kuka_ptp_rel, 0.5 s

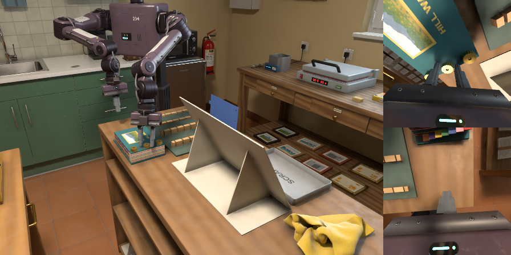R joints 88 5 -103 85 -69 -6 121, 466 79 91, 11 13 -99, 75 -66 0, 0. L joints 91 28 -125 46 -52 15 -52, 688 342 68, 24 5 -97, -19 98 0, 33. Torso joints 831. Base. Camera 1556 823 603, -85 -29 -43, -32 95 0

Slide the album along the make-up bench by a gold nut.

R: PTP_REL {A1 -0.01, A2 -0.03, A3 -0.01, A4 -0.10, A5 0.02, A6 0.04, A7 -0.06}
R: GRIP(0.1)
L: PTP_REL {A1 -0.23, A2 -0.25, A3 0.00, A4 -0.62, A5 -0.13, A6 0.34, A7 0.10}
L: GRIP(13.9)
